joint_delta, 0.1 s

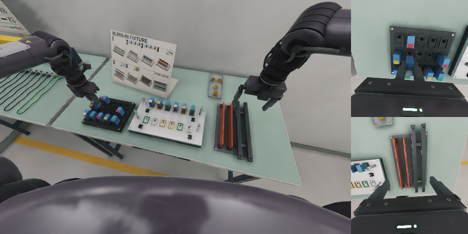R joints 137 48 -136 109 -73 25 152, 463 -274 201, 0 0 -100, -17 -99 0, 110. L joints 111 60 -125 78 -75 13 98, 513 448 104, 1 0 -100, -16 -99 0, 19. Torso joints 753. Base. Camera 126 6 601, 54 4 -84, 7 -100 0

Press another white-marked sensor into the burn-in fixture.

R496501499500503496501500 L543496513510443509502481 T503
